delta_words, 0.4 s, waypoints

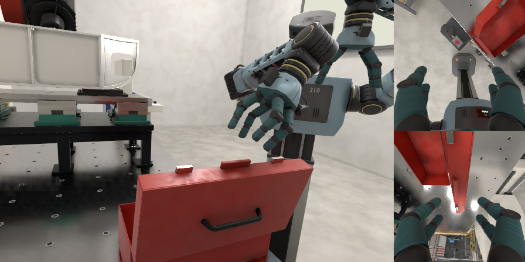R 115 95 466, -54 82 -20, 41 5 -91, 64, tips 19 -40 131, 19 41 131, -19 41 131, -19 -41 131. L 399 -27 648, 0 100 0, -94 0 34, 112, tips 19 66 131, 19 -66 131, -19 -66 131, -19 66 131. Camera 490, 1 21 98, 100 -7 0

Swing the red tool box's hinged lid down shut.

R left 21 down 42 away 1 tipaway 0 close 38t500523496i500471494m500471494r500529494 L left 1 tipaway 0
